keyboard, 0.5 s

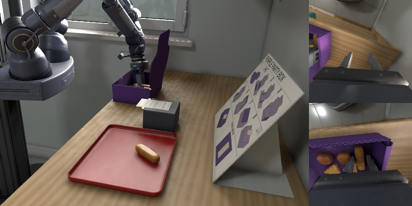R -44 414 1240, 16 99 -4, 24 0 97, 37. L -66 328 1433, 17 99 0, -3 1 100, 50. Base. Camera 437, 2 38 93, 100 -5 0

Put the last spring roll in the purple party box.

R> r44 s1
